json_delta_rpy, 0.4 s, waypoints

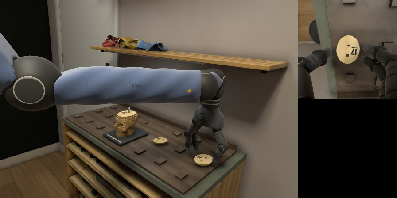R 809 -775 54, 2 -1 -100, 34 94 0, 70, tips 0 -47 177, 15 45 178, -15 45 178. Base. Camera 121 -930 441, 83 47 -28, 50 -86 4

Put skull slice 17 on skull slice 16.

{"arm": {"position": {"x": 4.3, "y": -2.0, "z": -5.6}, "rotation": {"roll": 0.2, "pitch": 0.3, "yaw": 0.0}, "thumb": {"thumb_x": 0.0, "thumb_y": 0.2, "thumb_z": 0.0}, "index": {"index_x": 0.0, "index_y": -0.5, "index_z": 0.1}, "middle": {"middle_x": 0.0, "middle_y": -0.5, "middle_z": 0.1}}, "base": {"forward": -0.1, "left": 0.0, "turn_left": 0.0}}
